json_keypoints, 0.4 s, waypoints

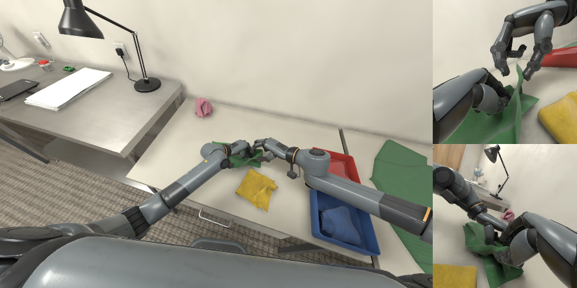R 499 -132 885, 16 46 -87, 71 56 43, 23, tips 17 28 124, 25 66 125, 6 68 124, -13 40 67. L 533 -112 817, 4 -58 -82, -76 52 -40, 0, tips 17 -49 121, 24 -54 126, 6 -46 120, -14 -43 56. Base. Head 6 52. Camera 120 7 1419, 61 6 -79, 10 -99 0
{"right": {"points": [479.9, -188.0, 989.2, 483.7, -144.4, 875.4, 514.0, -120.3, 893.7], "thumb": [16.6, 27.6, 123.5], "index": [25.3, 66.1, 124.7], "middle": [5.6, 67.7, 124.1], "ring": [-13.1, 40.2, 66.7]}, "left": {"points": [528.2, -42.4, 915.0, 525.4, -106.6, 813.1, 540.6, -116.9, 821.2], "thumb": [17.0, -48.8, 120.8], "index": [24.1, -54.5, 125.5], "middle": [5.6, -46.2, 120.0], "ring": [-13.6, -43.2, 56.1]}, "base": [0.0, 0.0, 0.000], "head": [0.104, 0.908]}

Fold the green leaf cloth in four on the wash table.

{"right": {"points": [484.2, -186.5, 986.1, 484.8, -145.0, 871.6, 506.3, -114.7, 890.3], "thumb": [16.8, 27.0, 123.7], "index": [25.3, 65.1, 124.7], "middle": [5.6, 65.7, 124.9], "ring": [-13.1, 40.2, 67.7]}, "left": {"points": [530.1, -38.1, 895.3, 524.7, -100.5, 792.5, 540.1, -110.9, 800.0], "thumb": [21.6, -75.5, 104.7], "index": [21.9, -33.1, 115.2], "middle": [5.6, -35.7, 115.0], "ring": [-13.4, -42.7, 56.3]}, "head": [0.102, 0.907]}
